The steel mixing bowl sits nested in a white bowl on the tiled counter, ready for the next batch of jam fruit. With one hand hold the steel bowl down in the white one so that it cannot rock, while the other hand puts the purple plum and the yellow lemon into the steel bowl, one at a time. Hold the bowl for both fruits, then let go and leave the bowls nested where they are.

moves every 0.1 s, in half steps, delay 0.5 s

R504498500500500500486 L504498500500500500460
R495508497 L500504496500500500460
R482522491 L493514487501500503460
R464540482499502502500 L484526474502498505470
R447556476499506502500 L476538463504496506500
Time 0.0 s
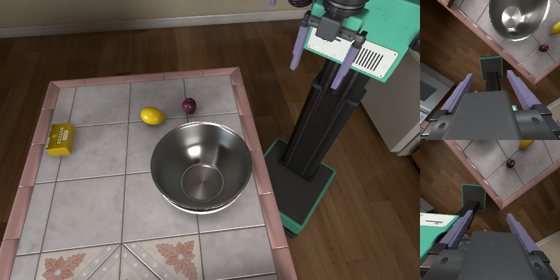C555 R531598433500600500421500561080e530571497 L553598358500600500421500561080e626550352

R437566470498506504500e478522491 L469548455506496510500
R430570469498506504500 L466552452506496510500
R429572468498506504500 L469554451505496512500
R429574468497506505500 L469556451505494512500e490528479
R429576468497506505500 L468556448507494513500
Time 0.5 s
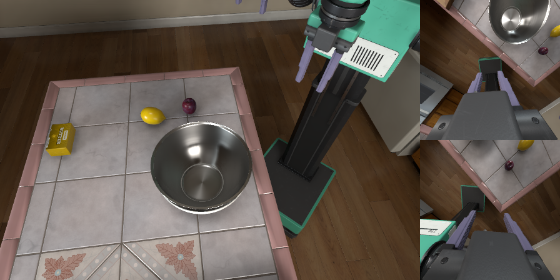C555 R525604431500600499422500562066e527573496 L551602355498600501420498560036e626552351

R430576469496506504500 L466556447507496513500
R432578470496506503500 L464558446505496512500
R434584471498506504500 L463558448505494512500
R441588475497506505500 L464562455505494512500
R454592479497506505500 L465568462505496512500e472544493
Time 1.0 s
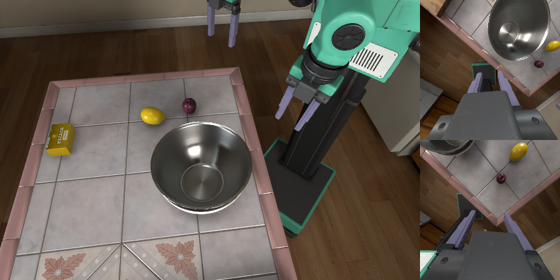C555 R504626421498600499426499567066e518581491 L540618340488599508418486556036e621561343

R467594486497506505500 L470568471505496512500
R479596489497506505500 L472564484505496512500
R487582494 L477554493504496509500
R495562497496502503500 L485540499
R500536500 L494522504501498503500
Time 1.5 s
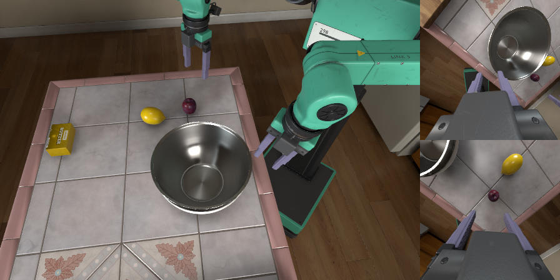C555 R488647414496600497429500570066e512591486 L530634328479597513418476551036e616571340

R502512501499502502500
hold
L504498500499500502500
hold
L503498499
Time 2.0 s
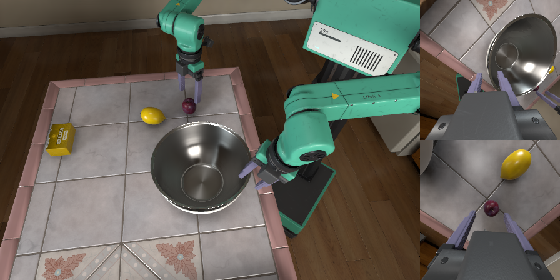C555 R483669412494600495431500573066e510600483 L524649324473595516418468548036e611582339

hold
hold
R505496503
hold
hold
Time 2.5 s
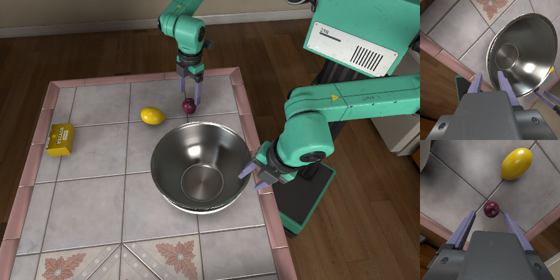C555 R483669412494600495432499573066e510601483 L524649324472595516418468548036e611582338

hold
R502502501 L504500502
R498516504 L500510504
R496534504 L496522507
R495552502 L492532507
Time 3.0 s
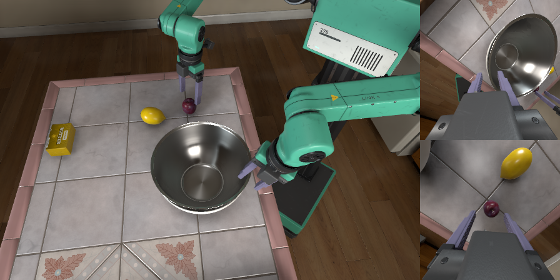C555 R483669412494600495432499573066e510601483 L524649324472595516418468548036e611582338

R498560499 L490536506e479518510
R500552500 L492530507
R502534501 L497520505
R504516500 L503510504
R504502500
hold
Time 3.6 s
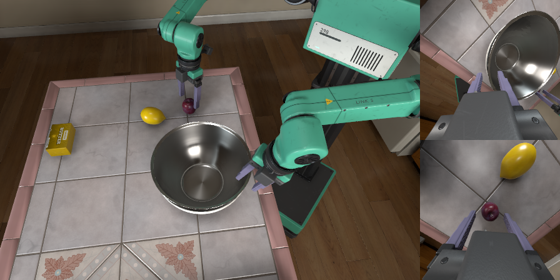C555 R482678412494600495432499573066e510606481 L522654325472595516418468547036e608585339

R504496502500500500496 L504498500500500500496
R502498501
hold
R502498501500500500496 L504498502500500500496
hold
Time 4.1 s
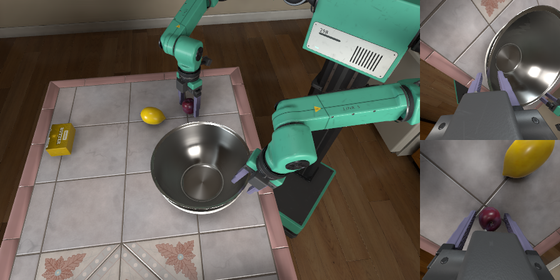C555 R482685412494600495432499573066e510608481 L521658326472595516418468548036e607586340

R504498500499500502496 L504498502499500502496
hold
R504498502500500500496 L504498500500500500496
hold
R502498501500500500496 L504498502500500500496
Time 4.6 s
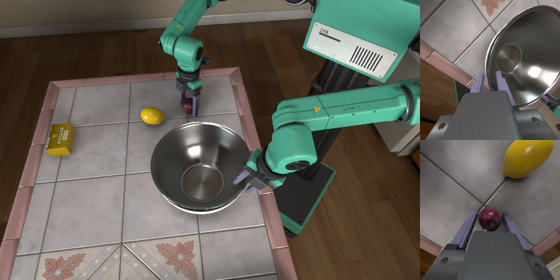C555 R482685412494600495432499573058e510608481 L521659326472595516418468548028e607587340

hold
R504498502500500500496 L504498500500500500496
hold
R504498502500500500496 L504498502502500501497
hold
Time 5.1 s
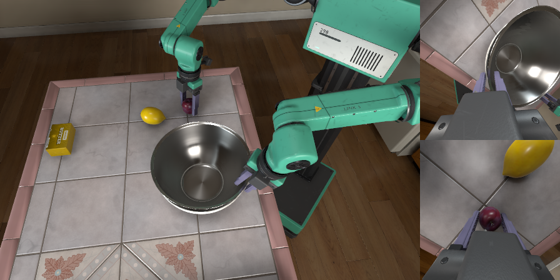C555 R482685412494600495432499573050e510608481 L521658326472595516418468548020e607587340

R502498501500500500496 L504498500500500500497
hold
hold
R503496499
R504484500
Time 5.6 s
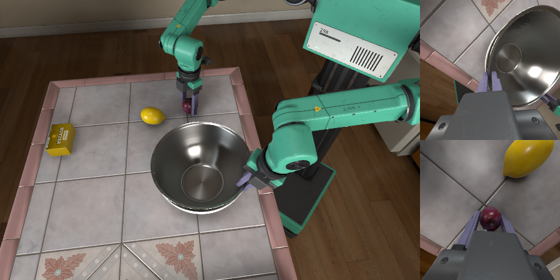C555 R482685412494600495432500573045e510608481 L521658326472595516418468547008e607587340

R504470500
R503450499498500504506
R503436495499500506500
R503430490499500506500
R504432488497500505500
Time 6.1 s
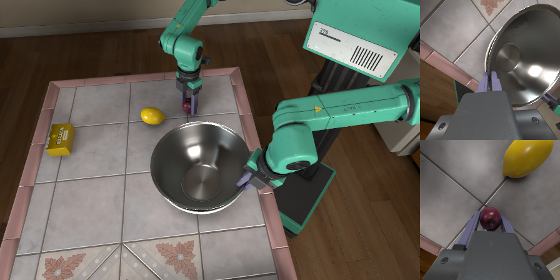C555 R482684412494600495432500573044e510608481 L521658326472595517419467548007e607587340

R504446488
R505464491498500504500
R502482496
R503492499
hold
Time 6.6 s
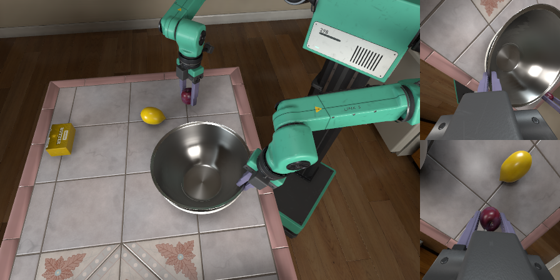C555 R482668410490599493432498573044e510601483 L521658326472595517419467548007e607587340

hold
hold
L502502501
L502504501
L502506501
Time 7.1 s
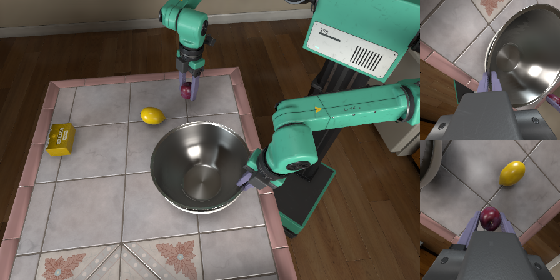C555 R482664409488599493432497573043e510600483 L521658326472595517419467548007e607587340

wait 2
R505486485
R513472466501500498500
R519460445502500496500 L500506500
R526452426502502496500
R531446412502502496500e477538399
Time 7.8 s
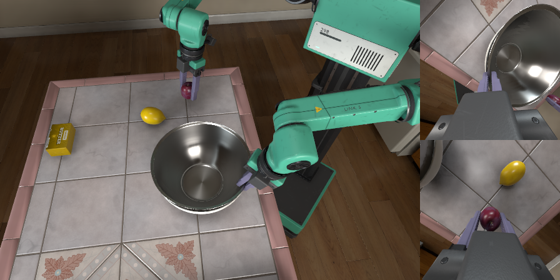C555 R482663409488599492432497573043e510601482 L521659326472594516419467548007e607587340

R534448405502500496500e478504397
R535454404500500496500e483482400
R534462401e490472403
R536472397497500496500e497466404 L502504501
R536484397498500495500e505464406
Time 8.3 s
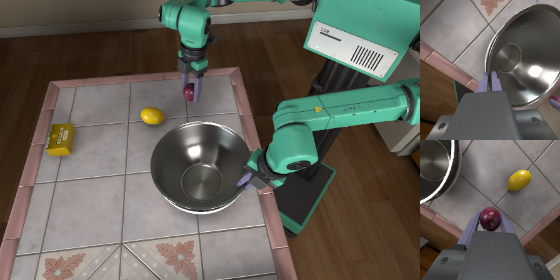C555 R486656398491599493432499574043e506613470 L521659326472594516419467548007e607587340

R533504398 L500506500
R533526403497502496500
R525558419497502496500 L502504501
R515584438497500496500
R508600466
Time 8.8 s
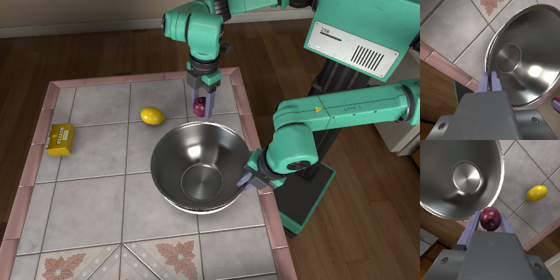C555 R495645372495600495433500574043e503609443 L521659326472594516419467548007e607587340

R505606487498500499500 L501506503
R502596496
R501582498 L502504501
R500560500
R500540500 L502506501
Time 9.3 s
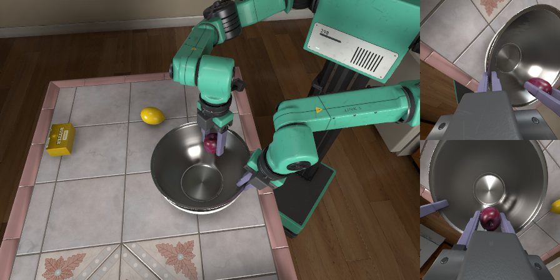C555 R502655349498600496433502574043e509609423 L521659326472594517419467548007e607587340

R500518500
hold
R502500501
hold
hold
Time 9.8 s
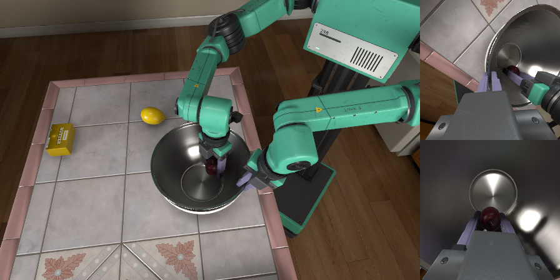C555 R503679347499600496433502574043e512618422 L521659326472594517419467548007e607587340

hold
R500500500
R498500499
hold
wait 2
R500502500500500500514
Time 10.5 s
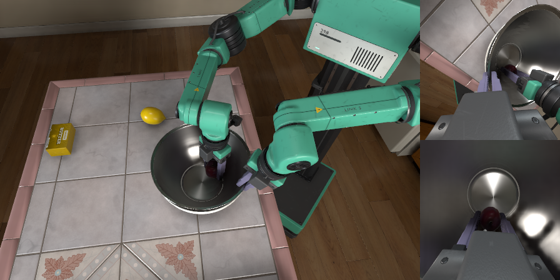C555 R503681347499600495433503574043e512618422 L521659326471594517419467548007e607587340

R500504500500500500513
hold
R502496501
R504480502
R504460502
R501434503
R498412504500502500500
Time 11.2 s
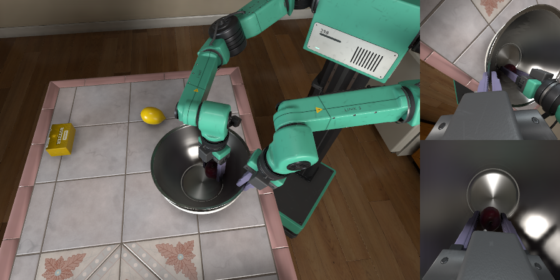C555 R503681347499600495433503574057e513618421 L521659326471594517419467548007e607587340

R499400506500508500500
R496398512502514501500
R479408528502520501500
R461426547503526499500
R441458564503528499500
